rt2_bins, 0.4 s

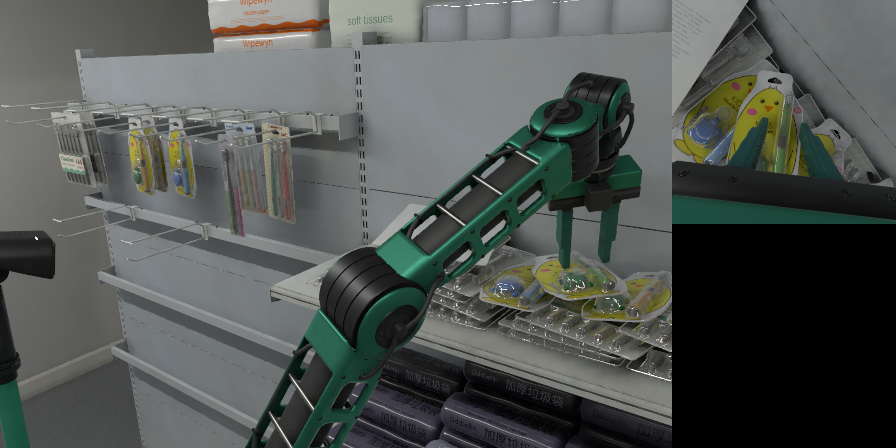R 794 -335 105, 34 13 -93, 63 -77 12, 51. Camera -167 -676 464, 71 64 -29, 66 -75 -6

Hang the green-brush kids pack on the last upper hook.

0 129 128 125 129 130 128 154
